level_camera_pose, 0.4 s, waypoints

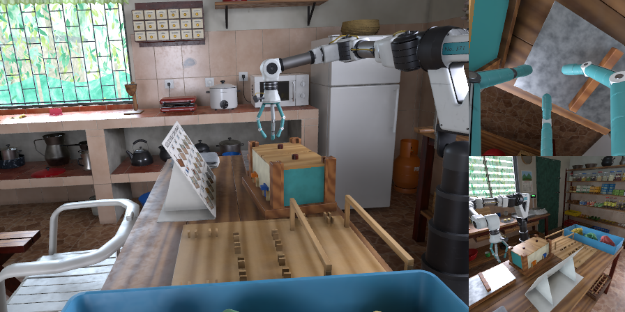R 152 322 1508, 1 100 0, -2 0 100, 50, tips 0 -31 199, 27 16 199, -27 16 200. Base. Camera 496, -1 26 97, 100 4 0
R538581627501600500498500600050t500500500i500500500m500500500 B500500500

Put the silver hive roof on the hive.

R536599663500600501495499600050
